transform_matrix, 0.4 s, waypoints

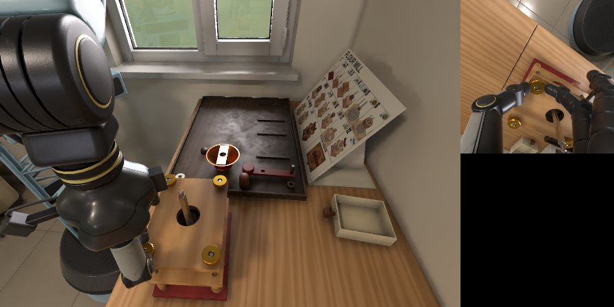R 695 -96 1023, 0 -1 -100, -86 51 0, 24, tips 0 -25 176, 30 95 177, 0 23 178, -30 94 176. Camera 912 -141 1364, -46 60 -66, 81 59 -3
matrix: -0.515 -0.857 -0.003 0.695 -0.857 0.515 -0.005 -0.096 0.006 0.000 -1.000 1.023; gripper: 0.024; thumb: 0.000 -0.025 0.176; index: 0.030 0.095 0.177; middle: 0.000 0.023 0.178; ring: -0.030 0.094 0.176

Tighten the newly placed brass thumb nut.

matrix: -0.601 -0.799 -0.004 0.694 -0.799 0.601 -0.005 -0.095 0.006 0.000 -1.000 1.023; gripper: 0.026; thumb: 0.000 -0.026 0.176; middle: 0.000 0.024 0.178
